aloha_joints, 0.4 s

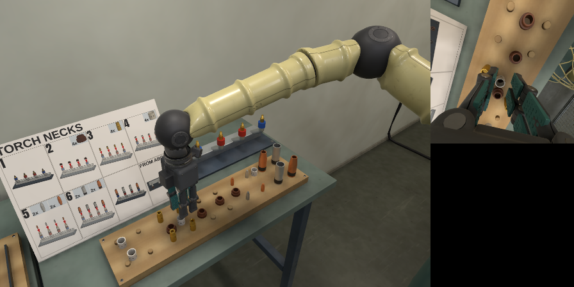R joints 110 -6 76 88 111 75 -20, 595 339 62, 0 0 -100, -94 -33 0, 27. Torso joints 559. Camera 55 452 643, 76 -29 -58, -37 -93 -2
[1.913, -0.112, 1.319, 1.542, 1.932, 1.304, -0.348, 0.24, 0.559]

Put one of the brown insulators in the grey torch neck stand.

[1.917, -0.109, 1.308, 1.548, 1.935, 1.292, -0.268, 0.24, 0.559]
